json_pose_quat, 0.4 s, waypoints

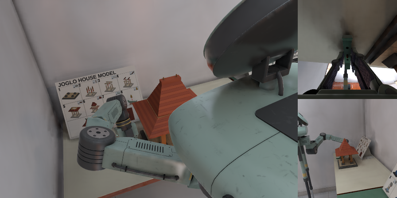R 609 144 33, -44 -2 -90, 4 -100 0, 19. Base. Camera -87 332 768, 78 -32 -53, -43 -90 -10
{"arm": {"position": [0.609, 0.144, 0.033], "rotation": [0.005, 0.974, 0.020, -0.226], "gripper": 0.019}, "base": [0.000, 0.000, 0.000]}

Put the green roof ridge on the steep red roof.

{"arm": {"position": [0.610, 0.145, 0.077], "gripper": 0.000}}
